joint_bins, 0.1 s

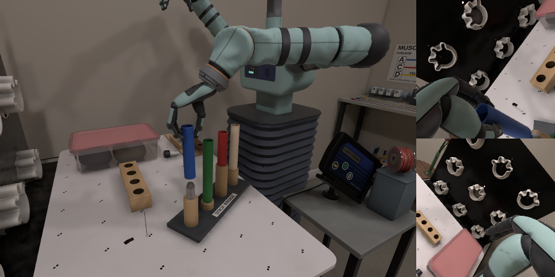R joints 142 58 -86 98 -109 106 -143, 427 -66 557, 0 0 -100, 100 0 0, 81, tips 13 -10 103, 18 89 104, 3 89 105. L joints 74 75 -65 86 100 -61 32, 603 336 254, 1 0 -100, -97 26 -1, 20, tips 12 -22 104, 19 -55 106, 3 -54 105. Torso joints 272. Base. Camera 814 762 429, -49 -79 -36, -85 52 1

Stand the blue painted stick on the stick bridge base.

128 128 128 128 128 128 128 255 128 128 128 128 128 128 128 128 128 128 128 128 128 128 128 128 18 128 128 128 128 128 128 128 128 128 128 128 128 128
